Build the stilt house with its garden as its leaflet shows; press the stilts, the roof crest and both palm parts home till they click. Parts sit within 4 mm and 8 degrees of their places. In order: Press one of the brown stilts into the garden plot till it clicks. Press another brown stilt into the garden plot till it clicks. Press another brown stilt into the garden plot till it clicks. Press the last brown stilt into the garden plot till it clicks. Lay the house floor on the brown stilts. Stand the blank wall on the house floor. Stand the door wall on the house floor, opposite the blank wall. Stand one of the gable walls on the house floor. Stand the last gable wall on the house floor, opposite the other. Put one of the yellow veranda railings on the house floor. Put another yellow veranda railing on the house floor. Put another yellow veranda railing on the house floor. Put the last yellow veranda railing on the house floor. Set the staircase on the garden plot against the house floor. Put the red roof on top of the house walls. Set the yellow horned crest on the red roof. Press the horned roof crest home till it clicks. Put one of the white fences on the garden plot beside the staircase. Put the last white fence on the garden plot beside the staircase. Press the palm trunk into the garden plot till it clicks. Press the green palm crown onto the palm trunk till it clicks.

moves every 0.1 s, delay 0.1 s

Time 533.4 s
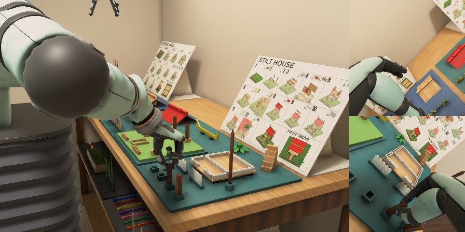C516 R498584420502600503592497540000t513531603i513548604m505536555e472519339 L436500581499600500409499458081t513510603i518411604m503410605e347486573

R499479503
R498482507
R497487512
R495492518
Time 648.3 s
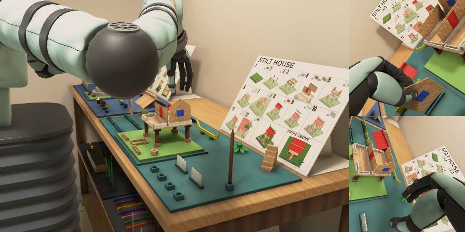C516 R504545443500600504549497587040t513513604i518566605m503565606e485516352 L467567529511599503402511483000t513467604i518456605m504456605e380545566

L510491502500515500500
L511491502500516500500
L511491502500516500500
L511490501499517500500
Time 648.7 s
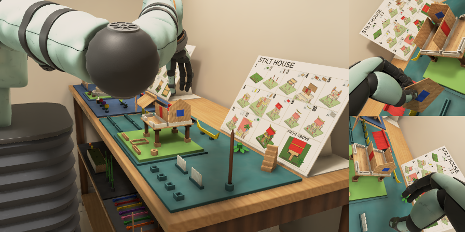C516 R504545443500600504549497587040t513513604i518566605m503565606e485516352 L473564529511599501401510506000t513467604i518456605m504456605e382539570

L511491501499517500500
L511491501500518500500
L510492500500518500500
L510493499500518499500
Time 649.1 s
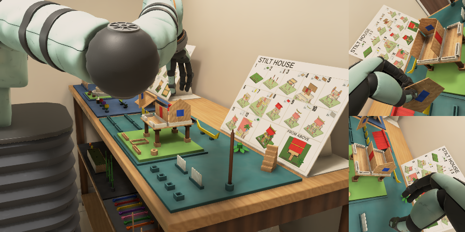C516 R504545443500600504549497587040t513513604i518566605m503565606e485516352 L478560529510599497406510533000t513467604i518456605m504456605e387533572

L510494498500518499500
L509494496500518500500
L509494495500518500500
L509495495500517500500
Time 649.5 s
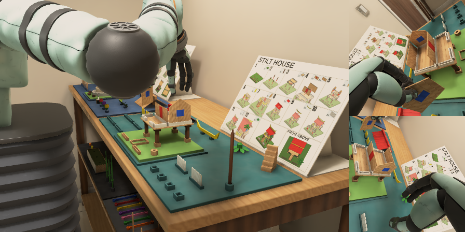C516 R504545443500600504549497587040t513513604i518566605m503565606e485516352 L483558527509599495419510558000t513467604i518456605m504456605e393531572

L509496494500517500500
L509496492500516500500
L509496491500515500500
L508497490501514500500
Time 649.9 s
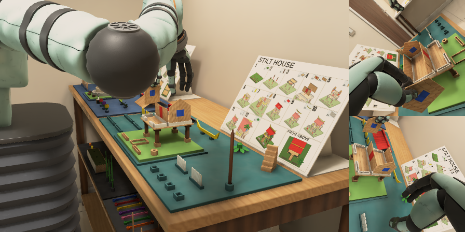C516 R504545443500600504549497587040t513513604i518566605m503565606e485516352 L487557523507599493433510574000t513467604i518456605m504456605e399530571

L508498489501513500500
L508498489500512500500
L507498489500510500500
L507498490500508500500
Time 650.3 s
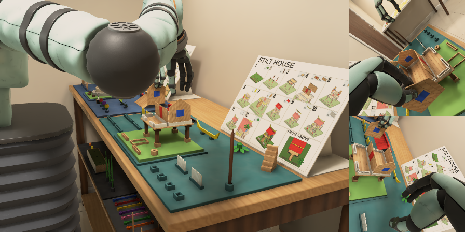C516 R504545443500600504549497587040t513513604i518566605m503565606e485516352 L491557518505600492451510586000t513467604i518456605m504456605e410530567

L507498490500507500500
L506498491500506500500
L505499492500504500500
L505498493500502500500
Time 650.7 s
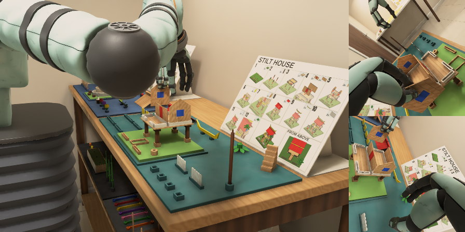C516 R504545443500600504549497587040t513513604i518566605m503565606e485516352 L494557513504600491459510591000t513467604i518456605m504456605e416529563

L505499493
L504499493
L503499494500500499500
L502500495
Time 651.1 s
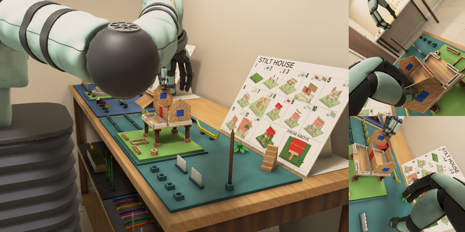C516 R504545443500600504549497587040t513513604i518566605m503565606e485516352 L496557510504600491459510591000t513467604i518456605m504456605e418529561

L502501496
L501502496
L501502497
L500502498
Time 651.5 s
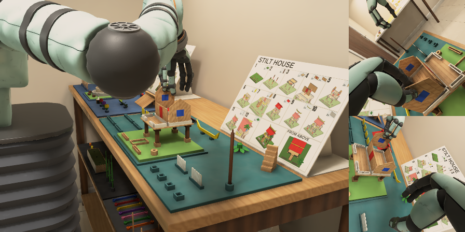C516 R504545443500600504549497587040t513513604i518566605m503565606e485516352 L497559509504600491459510591000t513467604i518456605m504456605e419530560

L499502499
L499502499
hold
hold
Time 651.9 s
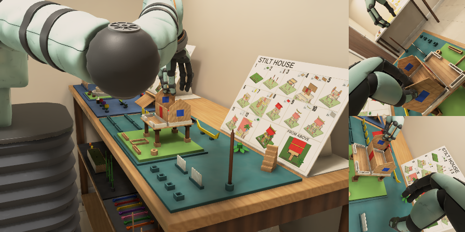C516 R504545443500600504549497587040t513513604i518566605m503565606e485516352 L497560508504600491459510591000t513467604i518456605m504456605e420531560

hold
L498500500501502500500
L498501499501503499500
L499500499501503499500
L499500499501503499500
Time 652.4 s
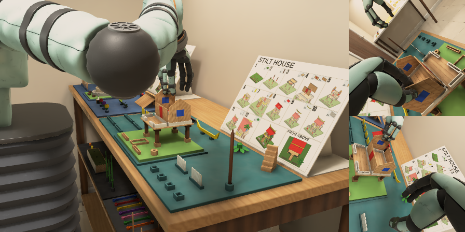C516 R504545443500600504549497587040t513513604i518566605m503565606e485516352 L497561508505600492462509592000t513467604i518456605m504456605e420531560

hold
L498499499500501500500
hold
hold
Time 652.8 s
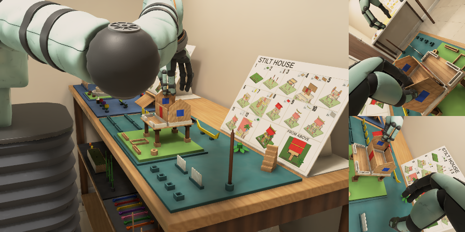C516 R504545443500600504549497587040t513513604i518566605m503565606e485516352 L497561508505600493465509593000t513467604i518456605m504456605e420531559

L499499500
L500499500499500499500
hold
L499499500
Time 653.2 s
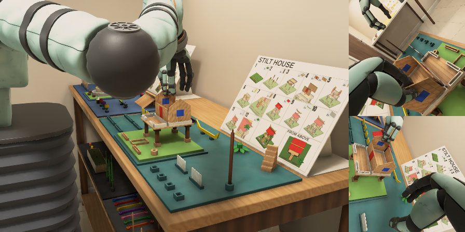C516 R504545443500600504549497587040t513513604i518566605m503565606e485516352 L497561508506600492465510593000t513467604i518456605m504456605e420531559

L498500500
L498501500
hold
hold
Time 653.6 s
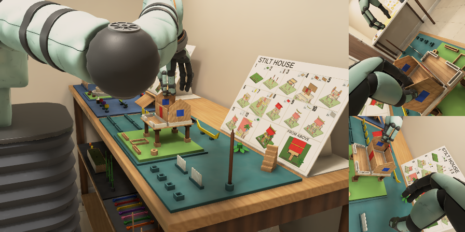C516 R504545443500600504549497587040t513513604i518566605m503565606e485516352 L497562508506599492465510593000t513467604i518456605m504456605e420532559

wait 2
L499499500500501500500
L499500500
L499501500
L499502501
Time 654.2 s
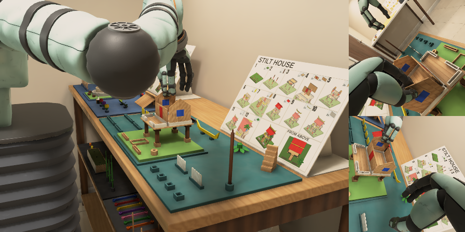C516 R504545443500600504549497587040t513513604i518566605m503565606e485516352 L497562508506600492466510593000t513467604i518456605m504456605e420532559

L499501501
L499501500
hold
L499500500
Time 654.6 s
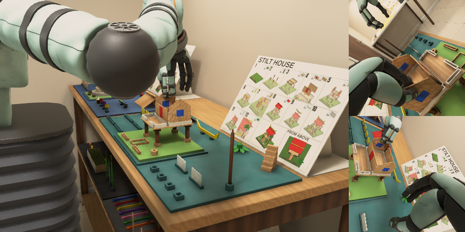C516 R504545443500600504549497587040t513513604i518566605m503565606e485516352 L497563508506600492466510593000t513467604i518456605m504456605e420533558

hold
hold
hold
Lt501497499i500502499m500502499
Lt501500500i500501500m500501500
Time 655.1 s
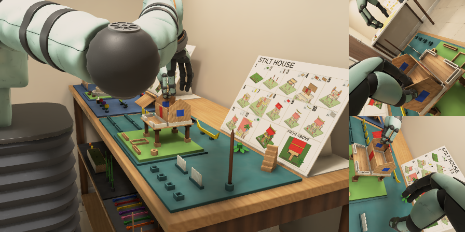C516 R504545443500600504549497587040t513513604i518566605m503565606e485516352 L498564508506600492466510593000t514467604i518455605m504456605e420533558

Lt500501500i500499500m500499500
Lt500502500i500498500m500498500
Lt500502500i500497500m500497500
Lt500503500i500497500m500497500
Lt499508500i500491500m500490500
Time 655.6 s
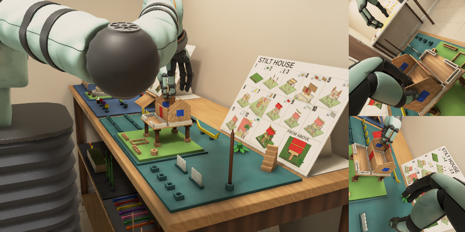C516 R504545443500600504549497587040t513513604i518566605m503565606e485516352 L498564508506600492466510593003t514469604i518453605m504454605e420533558

Li500491500m500490500
Lt499506500
hold
hold
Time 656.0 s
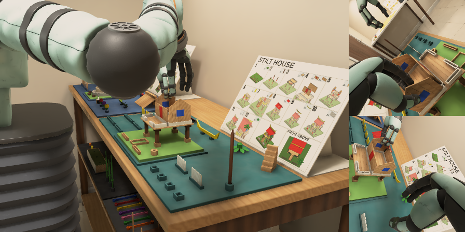C516 R504545443500600504549497587040t513513604i518566605m503565606e485516352 L498564508506600492466510593019t513476604i518444605m504444605e420533558

hold
L498497500
L498496500
L499494500
L499492500
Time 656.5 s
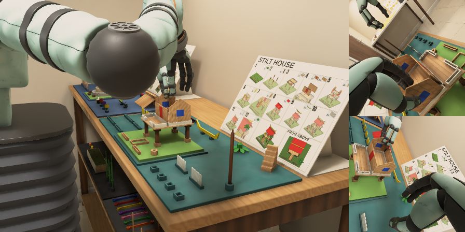C516 R504545443500600504549497587040t513513604i518566605m503565606e485516352 L497563508506600492466510593022t513478604i518443605m504443605e420532559

L499491500
L499490499
L499489499
L498489500
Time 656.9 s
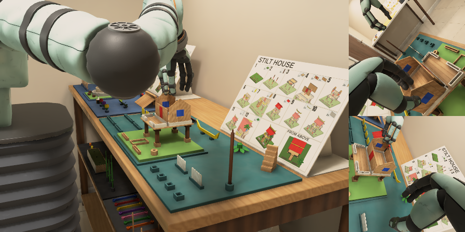C516 R504545443500600504549497587040t513513604i518566605m503565606e485516352 L497559508506600492465510593022t513478604i518443605m504443605e421530559

L498490501
L498491502
L498492503
L498493504
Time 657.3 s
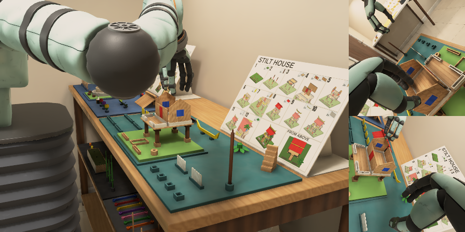C516 R504545443500600504549497587040t513513604i518566605m503565606e485516352 L497556508506600492466510593022t513478604i518443605m504443605e421528560

L497495506
L497497507500498500500e497502501
L496498508500497500500
L495499509500495500500
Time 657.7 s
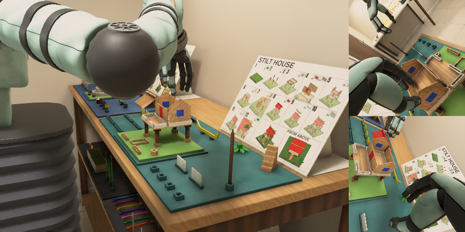C516 R504545443500600504549497587040t513513604i518566605m503565606e485516352 L497554511506599492464510593022t513478604i518443605m504443605e419528562

L495501511500493500500
L495502512500492501500
L495501513500490501500
L494501515500489500500
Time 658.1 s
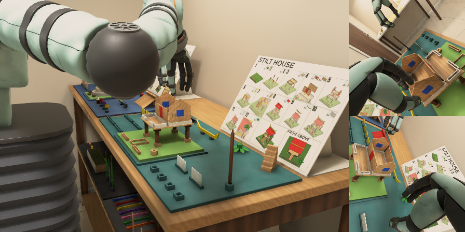C516 R504545443500600504549497587040t513513604i518566605m503565606e485516352 L495555516506600493454509588022t513478604i518443605m504443605e414529565

L494501516500488500500
L493502516500486500500
L493502516500485500500
L493503515500484501500
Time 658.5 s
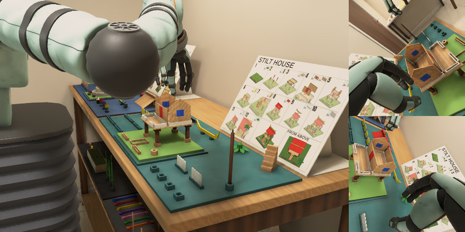C516 R504545443500600504549497587040t513513604i518566605m503565606e485516352 L493557524507600494437509577022t513478604i518443605m504443605e406529569

L494503514500483501500
L495504513500483500500
L495506512500483500500
L496507510500482501500
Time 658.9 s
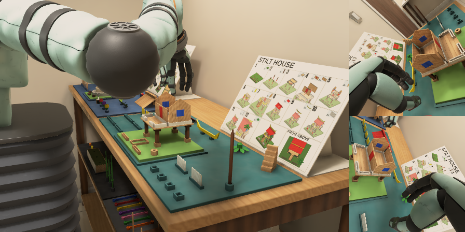C516 R504545443500600504549497587040t513513604i518566605m503565606e485516352 L491558530507600495421509561022t513478604i518443605m504443605e401529571

L496508509500481501500
L496509507500481501500e491508498
L496510506500482500500
L497511505501482500500
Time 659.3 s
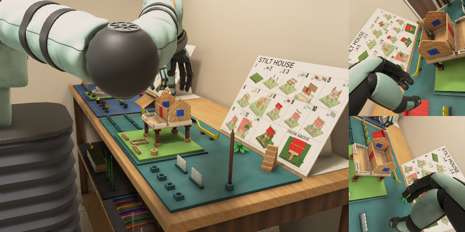C516 R504545443500600504549497587040t513513604i518566605m503565606e485516352 L490563535507600497407507536022t513478604i518443605m504443605e396531571

L498513504501482501500
L498514502500482501500
L498515501500482500500
L499516500500483500500
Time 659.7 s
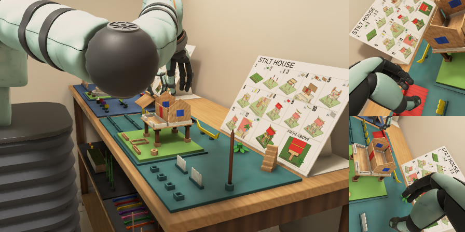C516 R504545443500600504549497587040t513513604i518566605m503565606e485516352 L489569538506600499401506509022t513478604i518443605m504443605e394536569

L499516500500484500500
L499515499501485501500
L499514499501486501500
L499514500500487500500
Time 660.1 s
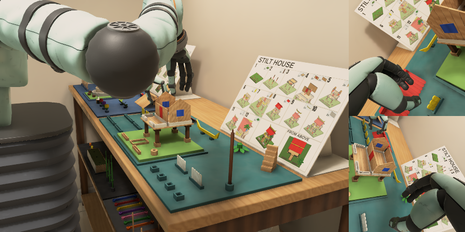C516 R504545443500600504549497587040t513513604i518566605m503565606e485516352 L488577539505600501402505482022t513478604i518443605m504443605e394544564

L499514500500489500500
L499513500501490500500
L499512500501491500500
L499510499500493500500
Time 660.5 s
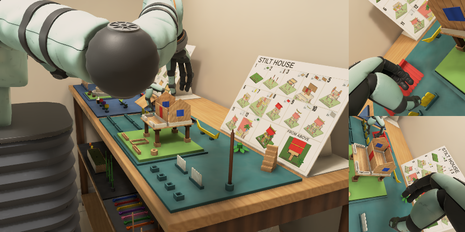C516 R504545443500600504549497587040t513513604i518566605m503565606e485516352 L488584539505600502406505465022t513478604i518443605m504443605e395549559

L499509499500495500500
L499508500500497500500
L499507500
L499507499500499500500
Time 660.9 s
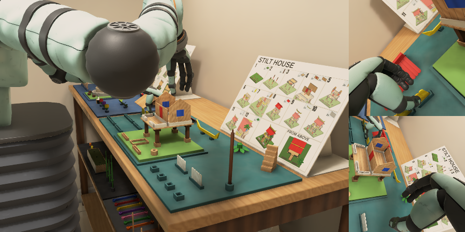C516 R504545443500600504549497587040t513513604i518566605m503565606e485516352 L488588539504600502409505459022t513478604i518443605m504443605e395551557

L499506499
L499505500
L499504500
L499503500
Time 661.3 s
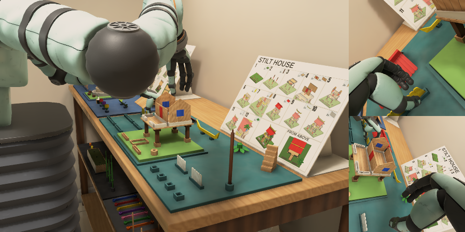C516 R504545443500600504549497587040t513513604i518566605m503565606e485516352 L488592539504600502409505458022t513478604i518443605m504443605e394552556

L499502500
L499501500
L499500500
hold
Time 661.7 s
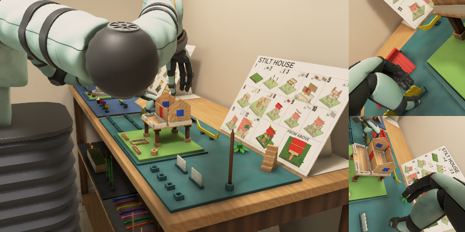C516 R504545443500600504549497587040t513513604i518566605m503565606e485516352 L488593539504600502409505458022t513478604i518443605m504443605e394553556

hold
L499499500t500498500i500502500m500503500
L499500501t500497500m500501500
Lt501493499i500504499m500503499
Lt500497500i500503500m500503500
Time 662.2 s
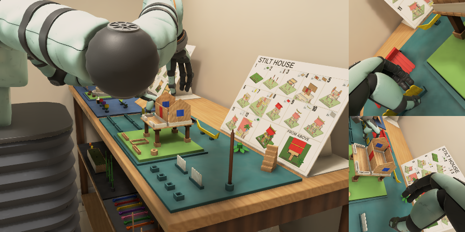C516 R504545443500600504549497587040t513513604i518566605m503565606e485516352 L488593539504600502409505458018t513475604i518445605m504445605e394553556

Lm500502500
Lt500501501i500500501
Lt500499500i500501500m500501500
Lt500495499i500503499m500503499
Lt500496500i500505500m500505500
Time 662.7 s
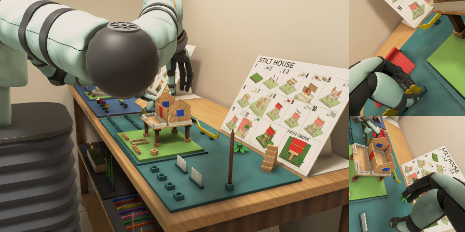C516 R504545443500600504549497587040t513513604i518566605m503565606e485516352 L488593539504600502409505458013t513473604i518447605m504447605e394553556

Lt500497500
Lt500498500i500504500m500504500
Lt500497500i500505500m500505500
Lt500497500i500505500m500505500
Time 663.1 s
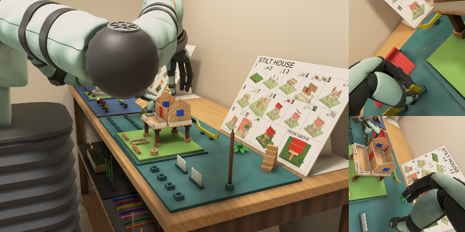C516 R504545443500600504549497587040t513513604i518566605m503565606e485516352 L488593539504600502409505458003t513469604i518453605m504453605e394553556

Lt500497500i500505500m500505500
Lt500499499i500502499m500500499
Lt500495498i499503498m500501499
Lt501492497i499505497
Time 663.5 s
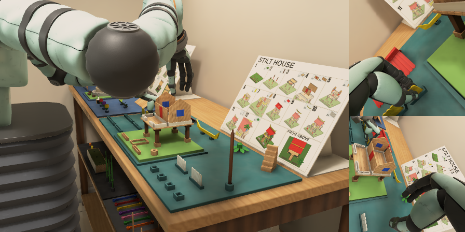C516 R504545443500600504549497587040t513513604i518566605m503565606e485516352 L488593539504600502409505458000t513468604i518457606m504456605e394553556

Lt501491497i499503498m500502499
Lt501490497m500503499
hold
Lt501491497m500502499
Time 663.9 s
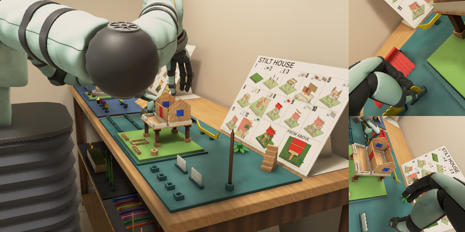C516 R504545443500600504549497587040t513513604i518566605m503565606e485516352 L488593539504600502409505458000t513468604i517458605m504457605e394553556

hold
L499498500
L500496500
L499493500
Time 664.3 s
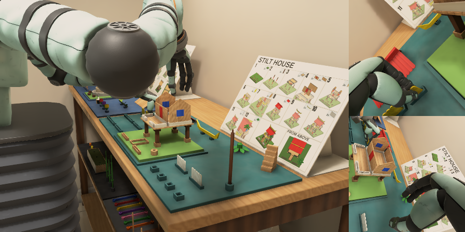C516 R504545443500600504549497587040t513513604i518566605m503565606e485516352 L488593539504600502409505458000t513468604i517458605m504457605e394553556

L499490500
L499489500
L499487500500501500500
L499484499500502500500
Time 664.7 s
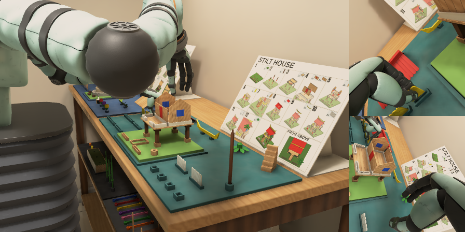C516 R504545443500600504549497587040t513513604i518566605m503565606e485516352 L488589539504600502409505459000t513468604i517458605m504457605e395551557

L498483498500504500500
L497484497500505500500
L495485496500507500500
L493486494500509500500
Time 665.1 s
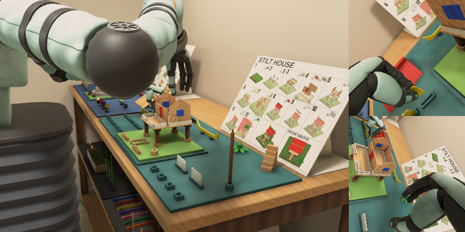C516 R504545443500600504549497587040t513513604i518566605m503565606e485516352 L487582538505600502406505466000t513468604i517458605m504457605e394549560

L492487492500510500500
L491487491500512500500
L490487489499514500500
L489488488499514500500
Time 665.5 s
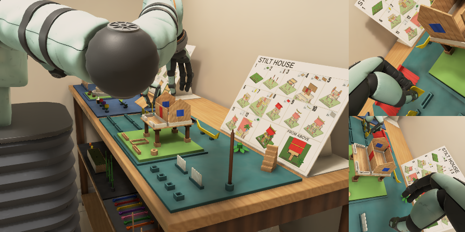C516 R504545443500600504549497587040t513513604i518566605m503565606e485516352 L484578534505600502402505481000t513468604i517458605m504457605e393546562

L488488488500515500500
L488488488500516500500
L489489488499517500500
L489489488499518500500
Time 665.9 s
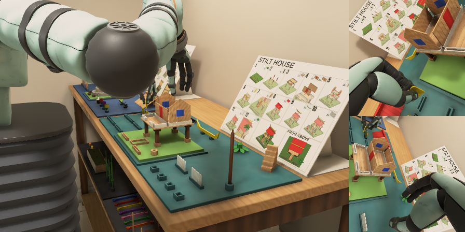C516 R504545443500600504549497587040t513513604i518566605m503565606e485516352 L480572528505600500400505508000t513468604i517458605m504457605e389541567

L490489488499518500500
L491490488499518500500
L492491487500518500500
L494491486500519500500
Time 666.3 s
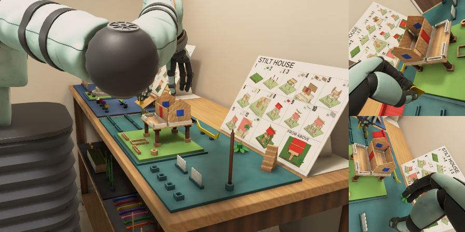C516 R504545443500600504549497587040t513513604i518566605m503565606e485516352 L476568522506600498407506535000t513468604i517458605m504457605e389536570

L497493485499519500500
L499494484499518500500
L501495484500518500500
L502496483500518499500
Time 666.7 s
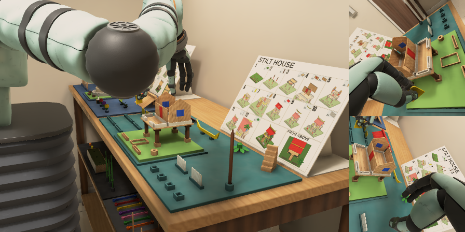C516 R504545443500600504549497587040t513513604i518566605m503565606e485516352 L476566515505600496418506557000t513468604i517458605m504457605e391534571

L504497483499517499500
L506498483499516500500
L507498482500515500500
L507498482500514500500
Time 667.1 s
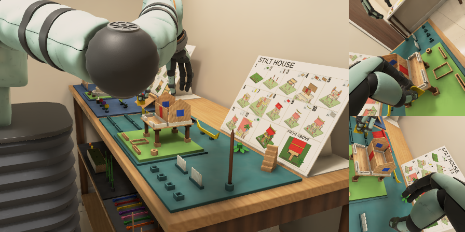C516 R504545443500600504549497587040t513513604i518566605m503565606e485516352 L478566506504600495438507578000t513468604i517458605m504456605e401534568

L506499482500513500500
L506499482500511500500
L506499483500510500500
L506498483500509499500
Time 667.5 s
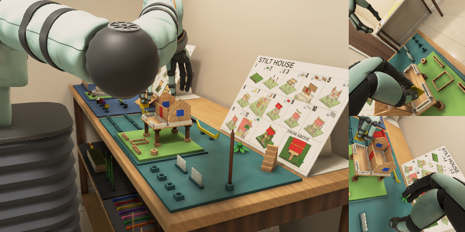C516 R504545443500600504549497587040t513513604i518566605m503565606e485516352 L481566497503600494453507588000t513468604i517458605m504456605e410534564

L506498482500507499500
L507498482500505500500
L507498482500503500500
L507498482
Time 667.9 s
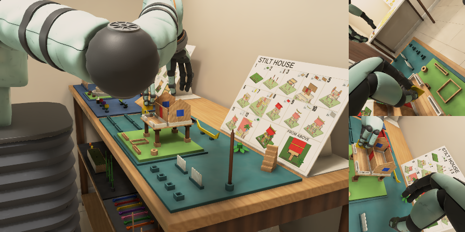C516 R504545443500600504549497587040t513513604i518566605m503565606e485516352 L484566490503600494460507592000t513468604i517458605m504456605e416534560

L507499483
L507499484
L507500486
L507500488
